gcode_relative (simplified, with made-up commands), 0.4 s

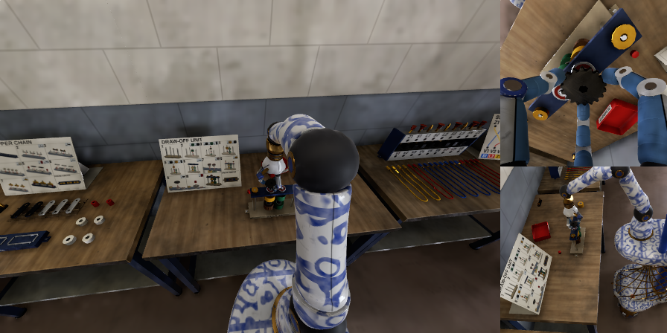R 499 14 1073, 0 0 -100, 97 26 0, 50, tips 0 -33 146, 28 16 147, -29 16 146. Base. Camera 23 145 1621, 73 -6 -68, -8 -100 0

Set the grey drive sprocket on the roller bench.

G91 G1 X-8.6 Y28.9 Z23.9 A0.0 B0.0 C0.0 S35.3
